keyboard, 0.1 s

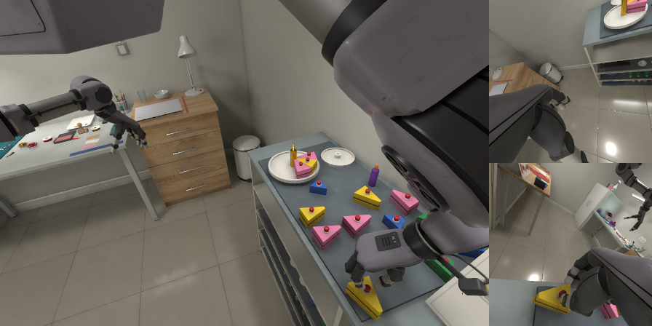R 208 517 248, 0 100 0, -97 0 22, 17, tips 14 31 124, 22 63 125, 5 63 126, -11 40 66, -27 38 59. L -455 392 700, -19 94 -28, -49 -34 -81, 96, tips 15 12 123, 26 -105 124, 5 -106 125, -16 -106 122, -40 -102 103. Base. Camera 604, -6 58 81, 99 11 0

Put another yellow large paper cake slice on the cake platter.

R> f6
